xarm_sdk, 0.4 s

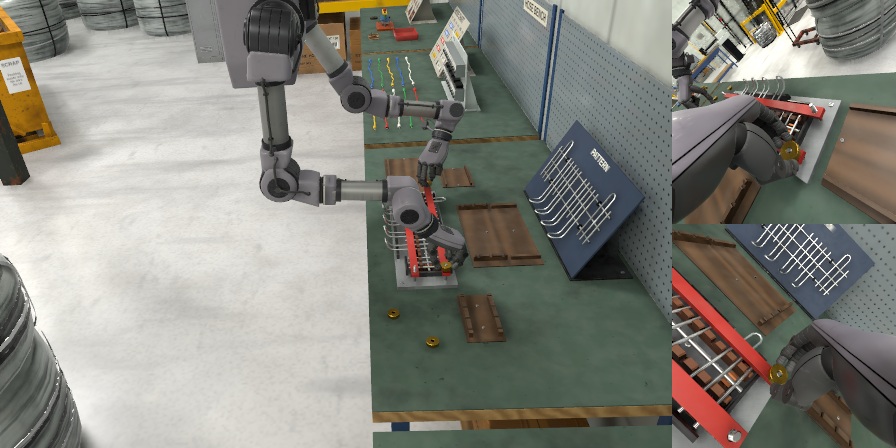R 419 -238 65, 0 -1 -100, 98 21 0, 26, tips 15 26 123, 22 68 126, 5 66 126, -12 41 58, -27 39 53. L 428 227 66, 0 0 -100, 60 80 0, 26, tips 15 -26 124, 22 -68 126, 5 -66 125, -11 -40 60, -27 -38 55. Base. Camera 214 -1455 955, -5 85 -52, 100 1 -7
right.set_servo_cartesian([419.3, -237.8, 65.4, 180.0, 0.4, 102.1])
right.set_gripper_position(228)
right.move_thumb(15.1, 26.1, 123.5)
right.move_index(22.3, 68.0, 125.6)
right.move_middle(5.0, 65.7, 125.5)
right.move_ring(-11.5, 40.9, 58.2)
right.move_little(-27.4, 38.8, 53.5)
left.set_servo_cartesian([428.1, 227.2, 66.2, 179.8, -0.1, 143.4])
left.set_gripper_position(232)
left.move_thumb(15.2, -25.5, 124.3)
left.move_index(22.3, -67.5, 125.9)
left.move_middle(5.0, -65.9, 125.4)
left.move_ring(-11.5, -40.2, 59.6)
left.move_little(-27.2, -38.0, 54.6)
base.move(0.0, 0.0, 0.0)

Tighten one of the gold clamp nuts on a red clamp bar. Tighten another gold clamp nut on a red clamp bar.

right.set_servo_cartesian([419.2, -237.3, 68.6, 179.8, 0.0, 147.5])
right.set_gripper_position(324)
right.move_thumb(15.1, 21.1, 124.3)
right.move_index(22.4, 73.7, 125.6)
right.move_middle(5.0, 72.0, 125.5)
right.move_ring(-11.5, 39.9, 63.2)
right.move_little(-27.4, 37.8, 57.5)
left.set_servo_cartesian([426.7, 227.8, 67.9, 179.8, 0.1, 188.4])
left.set_gripper_position(343)
left.move_thumb(16.1, -19.3, 124.4)
left.move_index(23.3, -74.3, 125.7)
left.move_middle(5.0, -72.3, 125.5)
left.move_ring(-11.5, -40.2, 63.6)
left.move_little(-27.2, -38.0, 57.6)
base.move(-0.2, -0.1, 0.0)
